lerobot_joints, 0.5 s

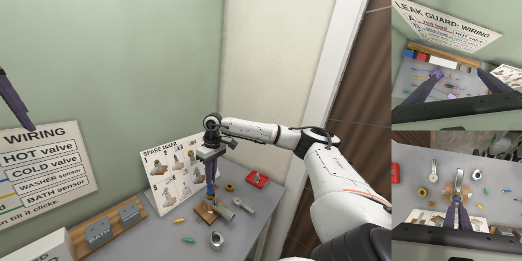R joints 108 78 -100 102 -85 97 -152, 411 -433 169, 0 0 -100, 6 100 0, 10. L joints 123 7 -80 48 97 -106 65, 567 64 459, 31 -8 -95, 33 -93 19, 128. Torso joints 394. Base. Camera 135 -66 555, 66 -67 -33, -71 -70 0
{"right_j1.pos": 108.1, "right_j2.pos": 77.6, "right_j3.pos": -100.3, "right_j4.pos": 102.3, "right_j5.pos": -84.6, "right_j6.pos": 96.6, "right_j7.pos": -151.9, "right_grip.pos": 8, "left_j1.pos": 123.3, "left_j2.pos": 7.4, "left_j3.pos": -80.2, "left_j4.pos": 48.0, "left_j5.pos": 97.4, "left_j6.pos": -105.7, "left_j7.pos": 65.3, "left_grip.pos": 100, "t1.pos": 394.4, "forward.pos": 0.0, "left.pos": 0.0, "turn_left.pos": 0.0}

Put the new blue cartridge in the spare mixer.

{"right_j1.pos": 107.4, "right_j2.pos": 77.6, "right_j3.pos": -100.5, "right_j4.pos": 102.0, "right_j5.pos": -84.9, "right_j6.pos": 95.8, "right_j7.pos": -152.2, "right_grip.pos": 0, "left_j1.pos": 123.3, "left_j2.pos": 7.0, "left_j3.pos": -80.2, "left_j4.pos": 47.3, "left_j5.pos": 97.3, "left_j6.pos": -105.7, "left_j7.pos": 65.0, "left_grip.pos": 100, "t1.pos": 394.0, "forward.pos": 0.0, "left.pos": 0.1, "turn_left.pos": 0.0}
